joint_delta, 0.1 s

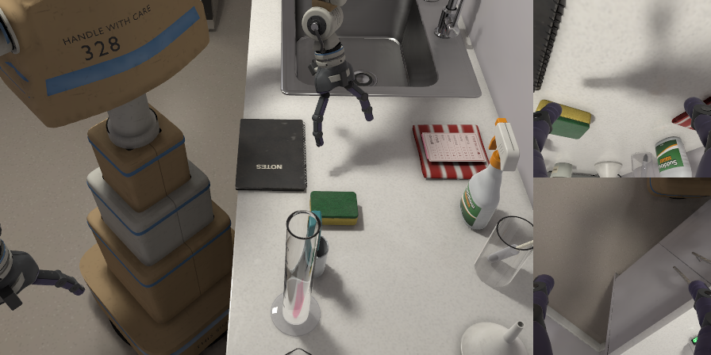R joints 130 1 135 76 54 48 103, 454 -427 1107, 0 0 -100, 0 100 0, 126, tips 0 -74 146, 0 74 147. L joints 101 49 -107 120 -65 -21 57, 440 278 992, 43 -7 -90, 18 98 1, 119, tips 0 69 146, 0 -67 147. Torso joints 567. Camera 913 -405 1805, -46 44 -77, 69 72 0

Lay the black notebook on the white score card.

R499500500501500498499500 L509480497584513520459507t500503500i500496500
